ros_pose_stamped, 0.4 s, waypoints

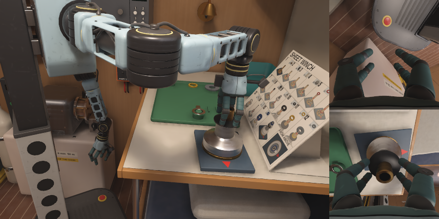R 407 -430 1013, -1 0 -100, -56 -83 1, 60, tips 18 -38 131, 19 38 131, -19 37 131, -19 -37 131. L 159 202 463, -20 2 -98, -90 -40 17, 46, tips 19 31 131, 19 -31 131, -19 -31 131, -19 31 131. Base. Camera -74 -879 1358, 45 76 -47, 87 -48 5
right_pose: {position: {x: 0.4071, y: -0.4300, z: 1.0131}, orientation: {x: 0.957, y: -0.291, z: -0.004, w: 0.002}}
right_gripper: {position: 0.0596}
right_thumb: {thumb_x: 0.0181, thumb_y: -0.0380, thumb_z: 0.1313}
right_index: {index_x: 0.0186, index_y: 0.0378, index_z: 0.1310}
right_middle: {middle_x: -0.0186, middle_y: 0.0368, middle_z: 0.1308}
right_ring: {ring_x: -0.0186, ring_y: -0.0372, ring_z: 0.1310}
left_pose: {position: {x: 0.1588, y: 0.2016, z: 0.4634}, orientation: {x: 0.831, y: -0.547, z: -0.090, w: 0.046}}
left_gripper: {position: 0.0464}
left_thumb: {thumb_x: 0.0186, thumb_y: 0.0312, thumb_z: 0.1313}
left_index: {index_x: 0.0186, index_y: -0.0313, index_z: 0.1310}
left_middle: {middle_x: -0.0186, middle_y: -0.0313, middle_z: 0.1310}
left_ring: {ring_x: -0.0186, ring_y: 0.0312, ring_z: 0.1310}
base: {forward: 0.0000, left: 0.0000, turn_left: 0.000}

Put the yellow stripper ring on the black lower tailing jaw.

right_pose: {position: {x: 0.4329, y: -0.4054, z: 1.0653}, orientation: {x: 0.957, y: -0.290, z: -0.004, w: 0.001}}
right_gripper: {position: 0.0446}
right_thumb: {thumb_x: 0.0181, thumb_y: -0.0362, thumb_z: 0.1311}
right_index: {index_x: 0.0186, index_y: 0.0370, index_z: 0.1310}
right_middle: {middle_x: -0.0186, middle_y: 0.0372, middle_z: 0.1308}
right_ring: {ring_x: -0.0186, ring_y: -0.0363, ring_z: 0.1314}
left_pose: {position: {x: 0.1590, y: 0.2015, z: 0.4627}, orientation: {x: 0.832, y: -0.547, z: -0.088, w: 0.046}}
left_gripper: {position: 0.0465}
left_thumb: {thumb_x: 0.0185, thumb_y: 0.0318, thumb_z: 0.1312}
left_index: {index_x: 0.0186, index_y: -0.0309, index_z: 0.1316}
left_middle: {middle_x: -0.0186, middle_y: -0.0309, middle_z: 0.1316}
left_ring: {ring_x: -0.0186, ring_y: 0.0320, ring_z: 0.1313}
base: {forward: 0.0001, left: 0.0000, turn_left: 0.000}
